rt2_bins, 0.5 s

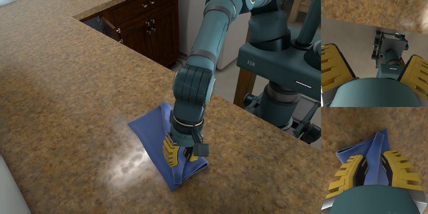R 760 17 69, 26 4 -96, 90 -37 23, 26. L 475 279 228, 0 0 -100, 0 -100 0, 87. Camera 974 227 550, -44 -55 -71, -72 69 -9

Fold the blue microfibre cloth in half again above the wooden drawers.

0 58 80 139 122 148 64 162 128 128 128 128 128 128 1
